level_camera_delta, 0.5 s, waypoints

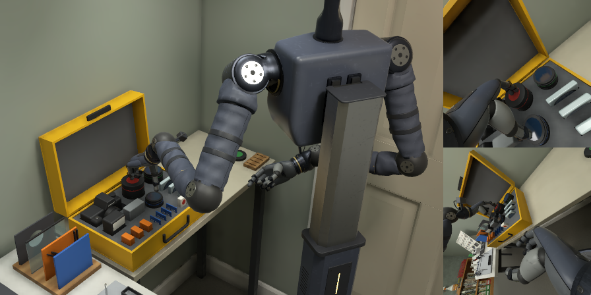R 149 1130 1602, -61 9 -79, -67 47 57, 35, tips 15 12 124, 15 81 125, 7 44 74, -10 41 66, -21 39 59. L -219 1149 1625, -1 100 0, 77 1 -63, 87, tips 15 4 124, 24 -97 125, 6 -99 125, -10 -40 66, -22 -39 59. Base. Camera 1290, 1 53 85, 100 -3 0

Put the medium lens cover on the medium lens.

R500500500t500500500i500500500m500500500r500500500l500500500 L616505639498526499499t500500500i500500500m500501500r500500500l500500500 B500500500
